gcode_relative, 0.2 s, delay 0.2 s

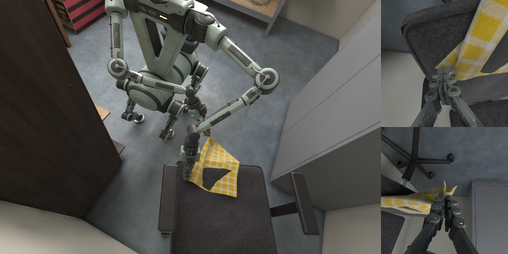R 279 420 481, 22 66 -72, -95 31 0, 2. L 553 431 487, 44 22 -87, -44 90 1, 0. Camera 821 443 1373, -50 -11 -86, -44 89 14

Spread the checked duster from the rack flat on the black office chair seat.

T1 G91 G1 X0.0 Y0.0 Z0.0 A0.0 B0.0 C0.0 S0.0
T2 G91 G1 X2.1 Y0.6 Z11.1 A0.5 B-0.3 C1.4 S0.3
